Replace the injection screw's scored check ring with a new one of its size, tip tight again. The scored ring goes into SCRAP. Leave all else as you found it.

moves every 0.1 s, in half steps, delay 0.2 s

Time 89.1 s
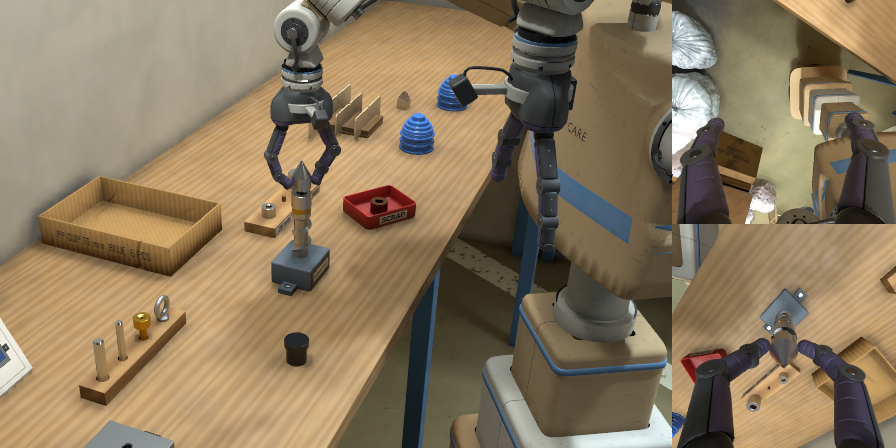C529 R486647546500600500408500460031t500476646i500523647e526568585 L547605449500600500486500599126t500575646i500426647e597540426

R502498504500394500500
R503498503500394500500e503500497
R502498504498394501500
R502498504498394501500e497504499
R503498503500392500500e496508495
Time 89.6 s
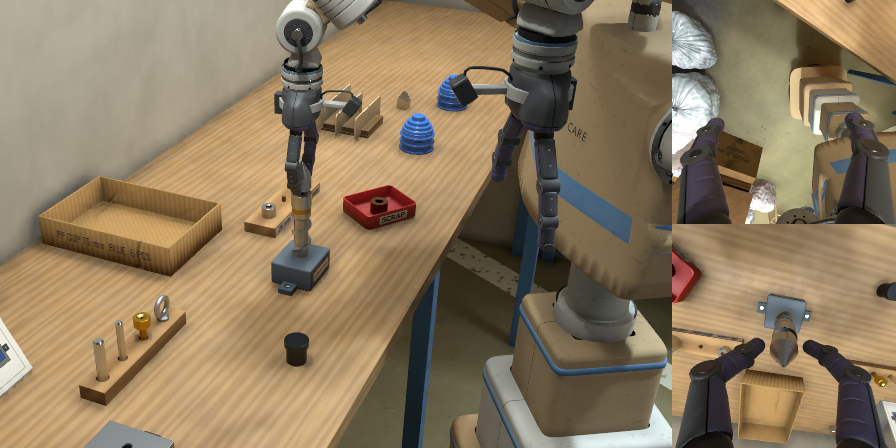C529 R486647545500600500486500401041t500471646i500528647e529564583 L547605449500600500486500599126t500575646i500426647e597540426

R503498503500394500500
R503498503500394500500e500502496
R503498503500392500500e498506496
R502498504500394500500e498504496
R502498504500394500500e498504496
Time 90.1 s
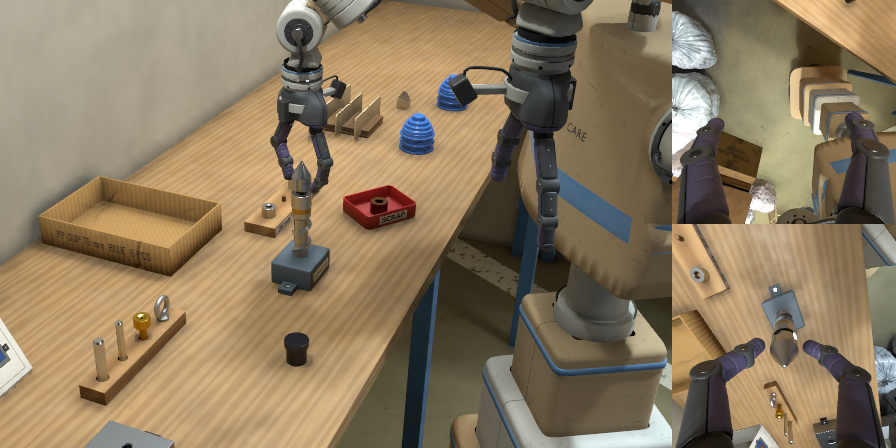C529 R487647545500600500577499436041t500471646i500528647e529563584 L547605449500600500486500599126t500575646i500426647e597540426

R503498501500390500500
R503498501500394500500e499504498
R503496503498394501500
R502498504498392501500e498502501
R503498503500394500500e497510497
